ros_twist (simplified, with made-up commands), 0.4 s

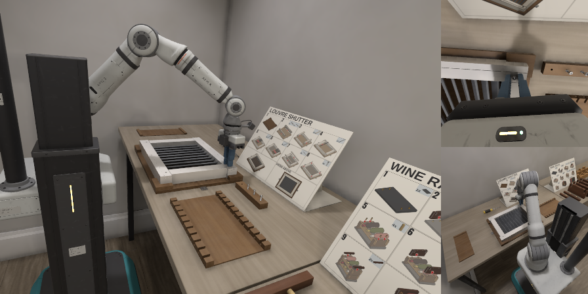R -178 -536 68, 0 1 -100, -99 -15 0, 15. Base. Camera -984 -59 445, 83 -45 -32, -45 -89 9

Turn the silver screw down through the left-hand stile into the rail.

twist: {linear: {x: -0.001, y: 0.000, z: 0.002}, angular: {x: 0.00, y: 0.00, z: 0.00}}
gripper: {position: 0.010}
cmd_vel: {linear: {x: 0.000, y: 0.000}, angular: {z: 0.000}}
